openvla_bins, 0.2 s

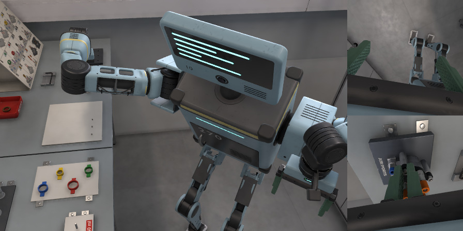R -423 -201 1512, -15 62 77, -95 12 -28, 8. L 318 215 838, -3 75 66, -85 -37 38, 110. Base. Camera 951, 3 -75 -66

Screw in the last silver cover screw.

128 128 128 128 130 129 53 128 128 128 128 128 128 255 128 128 128
